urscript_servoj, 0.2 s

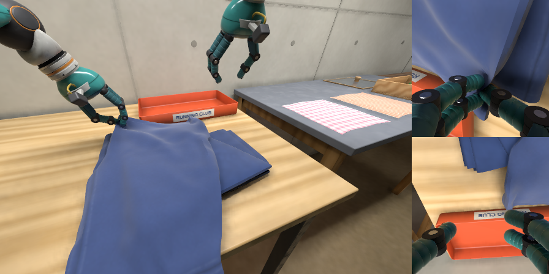R joints 77 61 -58 97 -109 82 143, 566 -230 192, 37 0 -93, 1 100 0, 50, tips 0 -34 145, 12 33 146, -12 33 146. L joints 81 32 -71 52 97 -58 -58, 642 63 77, 21 -41 -89, 0 91 -42, 0, tips 0 8 146, 12 -4 146, -12 -3 147. Torso joints 485. Base. Head -20 32. Camera 192 -31 264, 80 -29 -53, -34 -94 0
servoj([1.3449, 1.0636, -1.0209, 1.6997, -1.9008, 1.4274, 2.4941]) # right
rq_move(155) # right
set_thumb([0.000, -0.034, 0.145]) # right
set_index([0.012, 0.033, 0.146]) # right
set_middle([-0.012, 0.033, 0.146]) # right
servoj([1.4126, 0.5645, -1.2379, 0.9065, 1.7011, -1.0104, -1.0058]) # left
rq_move(255) # left
set_thumb([0.000, 0.008, 0.146]) # left
set_index([0.012, -0.004, 0.146]) # left
set_middle([-0.012, -0.003, 0.147]) # left
set_torso([0.485])
set_base([0.000, 0.000, 0.0000])
set_head([-0.3485, 0.5593])

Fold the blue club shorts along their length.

rq_move(154) # right
servoj([1.4169, 0.5858, -1.2373, 0.9445, 1.6959, -1.0158, -0.9819]) # left
set_thumb([0.000, -0.023, 0.125]) # left
set_index([0.012, 0.019, 0.133]) # left
set_middle([-0.012, 0.024, 0.131]) # left
